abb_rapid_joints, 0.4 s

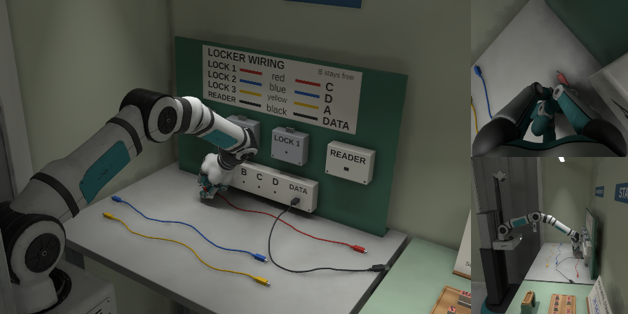R joints 2 62 61 50 59 68, 789 142 34, 15 65 -74, -8 -74 -67, 29, tips 0 19 123, -21 7 81, 13 19 145, -15 21 147, 12 13 101. Torso joints 613. Base. Camera -394 -711 788, 77 48 -41, 53 -85 1
MoveAbsJ [1.9,62.1,60.9,50.0,59.2,68.1], vmax, fine, tool0;
g_MoveTo 29.4;
Set_thumb [0.0,18.9,122.9];
Set_index [-21.3,6.7,81.3];
Set_middle [13.1,18.9,144.9];
Set_ring [-15.5,21.1,146.7];
Set_little [11.5,13.1,100.9];
Set_torso [612.7];
Set_base [0.0,0.0,0.0];

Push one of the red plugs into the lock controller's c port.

MoveAbsJ [3.5,56.8,66.8,49.8,60.0,66.7], vmax, fine, tool0;
g_MoveTo 42.7;
Set_thumb [0.0,26.9,109.1];
Set_index [-19.6,6.4,91.8];
Set_middle [19.0,26.7,148.4];
Set_ring [-15.3,21.2,147.1];
Set_little [17.8,9.5,94.0];
Set_base [0.1,0.0,0.0];
